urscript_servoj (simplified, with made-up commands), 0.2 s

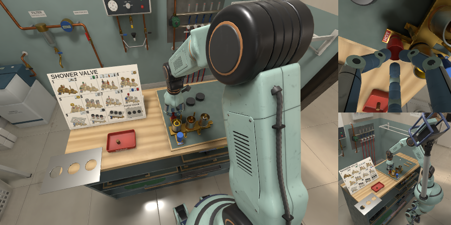R joints -4 24 104 -1 45 -166, 471 34 99, -1 0 -100, -99 17 1, 15, tips 0 -15 148, 12 10 148, -14 9 148. Torso joints 284. Base. Head -17 52. Camera 45 188 669, 59 -18 -78, -30 -96 0
servoj([-0.0712, 0.4214, 1.8155, -0.0173, 0.7878, -2.8924])
rq_move(227)
set_thumb([0.000, -0.015, 0.148])
set_index([0.012, 0.010, 0.148])
set_middle([-0.014, 0.009, 0.148])
set_torso([0.284])
set_base([0.000, 0.000, 0.0000])
set_head([-0.2995, 0.9014])

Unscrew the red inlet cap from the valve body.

servoj([-0.0687, 0.4169, 1.8124, -0.0109, 0.7961, -2.5232])
rq_move(233)
set_thumb([0.000, -0.014, 0.148])
set_index([0.011, 0.008, 0.148])
set_middle([-0.012, 0.007, 0.147])
set_base([0.000, 0.000, -0.0004])
